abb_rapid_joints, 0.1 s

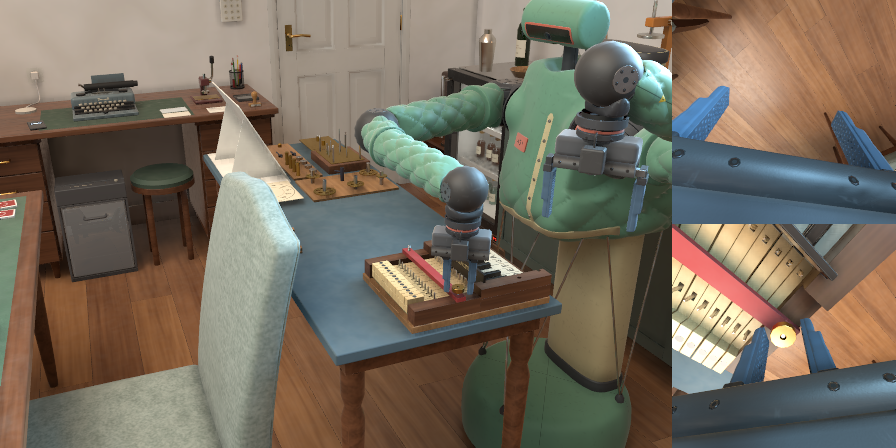R joints 92 -16 -88 74 -89 92 -145, 627 449 900, 0 0 -100, -82 58 0, 35. L joints 148 82 -121 91 97 -116 49, 597 752 1165, 0 0 -100, -64 77 0, 110. Torso joints 526. Camera 1269 1499 1557, -31 -86 -39, -94 35 -2
T_ROB_R: MoveAbsJ [92.1,-15.9,-87.7,73.9,-89.2,91.9,-144.8], vmax, fine, tool0;
T_ROB_R: g_MoveTo 35.3;
T_ROB_L: MoveAbsJ [148.3,82.3,-121.0,91.3,97.4,-116.1,48.6], vmax, fine, tool0;
T_ROB_L: g_MoveTo 110.0;
Set_torso [525.9];

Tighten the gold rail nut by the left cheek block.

T_ROB_R: MoveAbsJ [92.1,-16.0,-87.7,73.8,-89.1,91.9,-156.3], vmax, fine, tool0;
T_ROB_R: g_MoveTo 1.8;
